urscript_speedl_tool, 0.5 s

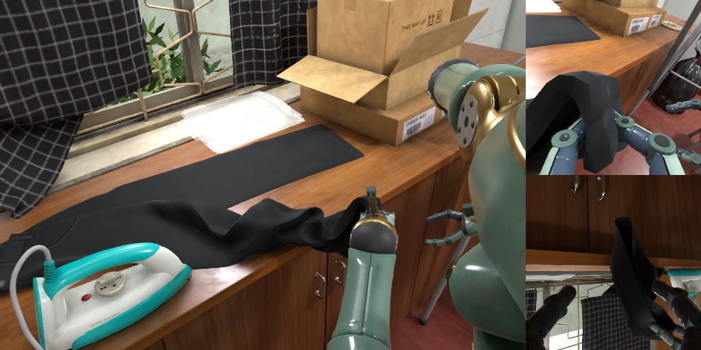R 287 540 604, -83 46 33, -36 1 -93, 55, tips 0 -33 96, 0 33 96. L 179 481 590, 28 38 88, 96 -16 -23, 0, tips 0 -2 94, 0 -6 99. Camera 1357, -3 55 84, 100 6 0

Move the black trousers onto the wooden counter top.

speedl(in_tool([0.029, 0.046, 0.013, 0.01, -0.03, 0.04]), a=5) # right
rq_move(85) # right
set_thumb([0.000, 0.000, 0.000]) # right
set_index([0.000, 0.000, 0.000]) # right
speedl(in_tool([0.000, 0.001, 0.000, 0.00, 0.00, 0.00]), a=5) # left
rq_move(255) # left
set_thumb([0.000, 0.000, 0.000]) # left
set_index([0.000, 0.000, 0.000]) # left
